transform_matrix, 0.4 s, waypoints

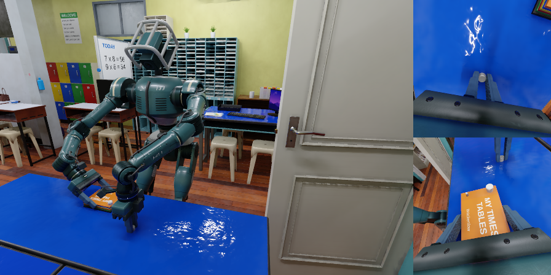R 511 -14 24, -3 77 -64, 100 4 0, 90. L 599 192 14, 0 0 -100, -100 -5 0, 16. Base. Camera 1062 596 540, -90 -28 -33, -30 95 1
right matrix: -0.025 0.999 -0.032 0.511 0.640 0.040 0.767 -0.014 0.768 -0.001 -0.641 0.024; gripper: 0.090
left matrix: 0.048 -0.999 -0.002 0.599 -0.999 -0.048 -0.004 0.192 0.004 0.002 -1.000 0.014; gripper: 0.016
base: 0.000 0.000 0.000

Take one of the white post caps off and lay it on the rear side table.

right matrix: -0.025 0.999 -0.032 0.511 0.640 0.041 0.767 -0.014 0.768 -0.001 -0.640 0.024; gripper: 0.080
left matrix: 0.049 -0.999 -0.002 0.599 -0.999 -0.049 -0.003 0.192 0.002 0.003 -1.000 0.012; gripper: 0.034
